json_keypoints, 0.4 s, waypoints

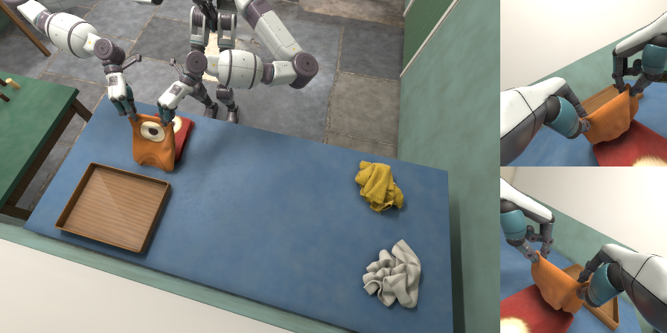R 712 -81 201, 41 23 -88, 85 24 46, 0, tips 24 46 152, 32 68 155, 9 56 78. L 709 67 200, 41 -24 -88, -86 20 -46, 0, tips 22 -47 153, 25 -69 156, 9 -56 79. Base. Camera 1202 516 1053, -39 -9 -92, -19 98 -2
{"right": {"points": [662.0, -108.1, 307.0, 703.0, -82.9, 196.6, 720.1, -78.2, 205.9], "thumb": [23.9, 46.2, 152.2], "index": [32.0, 67.9, 155.0], "middle": [8.8, 55.8, 78.4]}, "left": {"points": [659.5, 95.7, 305.1, 700.7, 68.9, 195.1, 717.9, 64.8, 204.4], "thumb": [22.1, -47.1, 153.2], "index": [25.1, -69.0, 155.7], "middle": [8.8, -56.1, 78.5]}, "base": [0.0, 0.0, 0.000]}

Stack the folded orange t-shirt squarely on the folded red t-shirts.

{"right": {"points": [617.3, -106.5, 274.5, 670.3, -82.5, 169.0, 686.5, -77.6, 180.2], "thumb": [24.0, 68.4, 144.1], "index": [28.4, 45.7, 144.8], "middle": [8.8, 55.9, 79.0]}, "left": {"points": [613.8, 95.8, 272.2, 667.5, 68.8, 167.9, 683.5, 64.6, 179.2], "thumb": [23.9, -72.5, 142.8], "index": [29.3, -41.9, 143.9], "middle": [8.9, -55.3, 79.1]}, "base": [-0.1, 0.1, 0.000]}
